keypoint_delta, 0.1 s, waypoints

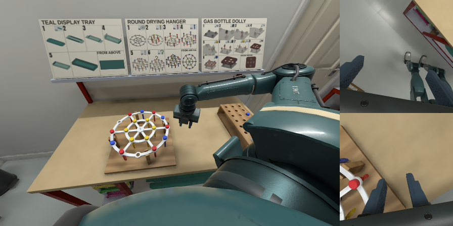R 79 429 391, 6 98 20, 96 0 -29, 35. L -545 250 -27, 0 100 0, 79 0 61, 110. Base. Head -37 42. Camera 1412, 0 67 75, 100 0 0

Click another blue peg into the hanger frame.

R578501525496501497498501504 L500501500 B500500500 E504500
